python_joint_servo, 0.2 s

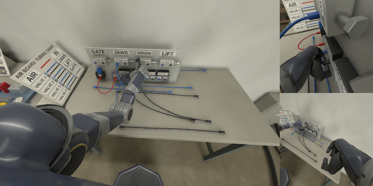R joints 85 85 -43 61 119 -109 -33, 381 -475 1271, 1 45 -90, 82 51 26, 10, tips 17 29 106, 18 64 108, 6 44 74, -10 40 66, -21 39 59. L joints 1 51 6 36 -50 -78 126, 659 386 900, 44 20 -88, 41 -91 0, 10, tips 17 -29 106, 18 -65 108, 6 -43 72, -10 -40 62, -22 -40 56. Torso joints 657. Base. Head 24 50. Camera 104 29 1514, 59 26 -77, 41 -91 0
right.servo_j([1.483, 1.482, -0.757, 1.072, 2.085, -1.900, -0.569])
right.gripper.move(0.010)
right.move_thumb(0.017, 0.029, 0.106)
right.move_index(0.018, 0.064, 0.108)
right.move_middle(0.006, 0.044, 0.074)
right.move_ring(-0.010, 0.040, 0.066)
right.move_little(-0.021, 0.039, 0.059)
left.servo_j([0.020, 0.889, 0.099, 0.626, -0.867, -1.367, 2.194])
left.gripper.move(0.010)
left.move_thumb(0.017, -0.029, 0.106)
left.move_index(0.018, -0.065, 0.108)
left.move_middle(0.006, -0.043, 0.072)
left.move_ring(-0.010, -0.040, 0.062)
left.move_little(-0.022, -0.040, 0.056)
torso.move(0.657)
base.move(0.000, 0.000, 0.000)
head.move(0.419, 0.872)

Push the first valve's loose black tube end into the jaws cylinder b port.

right.gripper.move(0.009)
right.move_thumb(0.017, 0.030, 0.106)
right.move_little(-0.022, 0.040, 0.059)
left.servo_j([0.010, 0.870, 0.102, 0.710, -0.859, -1.414, 2.150])
left.move_thumb(0.018, -0.030, 0.106)
left.move_index(0.017, -0.064, 0.107)
left.move_middle(0.006, -0.043, 0.073)
left.move_ring(-0.010, -0.040, 0.065)
left.move_little(-0.022, -0.040, 0.058)
